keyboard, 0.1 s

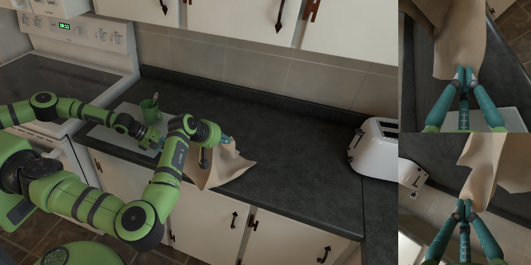R 101 611 657, 61 64 46, -72 70 -2, 4. L -84 757 742, 81 58 -6, -35 40 -85, 6. Camera 774, 1 66 75, 100 -2 0

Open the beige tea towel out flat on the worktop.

R> d2 r1 w1 i1 e1 x4 L> a1 r3 w1
